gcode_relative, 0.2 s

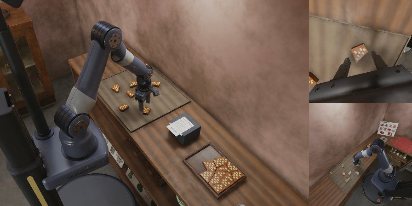R 456 127 56, -1 0 -100, -83 -56 1, 62. Base. Camera -34 -854 1130, 35 63 -69, 87 -49 0

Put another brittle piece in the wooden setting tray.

G91 G1 X-0.6 Y-0.1 Z-4.7 A0.1 B-0.4 C-0.5 S62.0
